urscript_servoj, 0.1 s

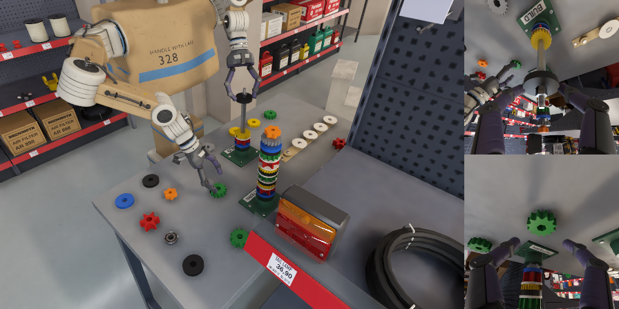R joints 97 35 -124 106 -34 -18 28, 470 -185 60, 41 28 -87, -58 82 0, 69, tips 0 -43 146, 0 42 147. L joints 124 8 -100 115 -64 -1 80, 396 21 262, 43 -25 -87, 50 87 -1, 52, tips 0 34 146, 0 -34 146. Torso joints 581. Base. Camera 987 -646 754, -53 55 -65, 71 70 1
servoj([1.7012, 0.6181, -2.1611, 1.8422, -0.5886, -0.3114, 0.4871]) # right
rq_move(116) # right
set_thumb([0.000, -0.043, 0.146]) # right
set_index([0.000, 0.042, 0.147]) # right
servoj([2.1726, 0.1432, -1.7486, 1.9989, -1.1250, -0.0158, 1.3969]) # left
rq_move(150) # left
set_thumb([0.000, 0.034, 0.146]) # left
set_index([0.000, -0.034, 0.146]) # left
set_torso([0.581])
set_base([0.000, 0.000, 0.0000])

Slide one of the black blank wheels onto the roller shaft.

rq_move(115) # right
set_index([0.000, 0.043, 0.147]) # right
servoj([2.1119, 0.1306, -1.7865, 2.0187, -1.1062, -0.0986, 1.4061]) # left
rq_move(180) # left
set_thumb([0.000, 0.025, 0.144]) # left
set_index([0.000, -0.022, 0.144]) # left
